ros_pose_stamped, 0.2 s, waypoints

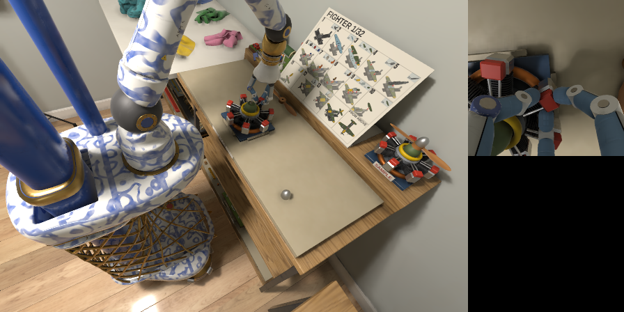R 490 73 929, 0 0 -100, 82 -58 0, 18, tips 0 -16 146, 16 9 146, -15 9 146. Base. Camera 36 -443 1451, 36 49 -80, 88 -47 10
pose: {position: {x: 0.4898, y: 0.0730, z: 0.9286}, orientation: {x: 0.889, y: 0.459, z: 0.000, w: 0.003}}
gripper: {position: 0.0181}
thumb: {thumb_x: 0.0000, thumb_y: -0.0162, thumb_z: 0.1461}
index: {index_x: 0.0156, index_y: 0.0087, index_z: 0.1460}
middle: {middle_x: -0.0147, middle_y: 0.0088, middle_z: 0.1460}
base: {forward: 0.0000, left: 0.0000, turn_left: 0.000}

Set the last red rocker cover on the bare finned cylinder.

pose: {position: {x: 0.4897, y: 0.0730, z: 0.9278}, orientation: {x: 0.889, y: 0.459, z: 0.000, w: 0.003}}
gripper: {position: 0.0175}
thumb: {thumb_x: 0.0000, thumb_y: -0.0172, thumb_z: 0.1461}
index: {index_x: 0.0167, index_y: 0.0087, index_z: 0.1461}
middle: {middle_x: -0.0157, middle_y: 0.0088, middle_z: 0.1460}
base: {forward: -0.0001, left: 0.0000, turn_left: 0.000}
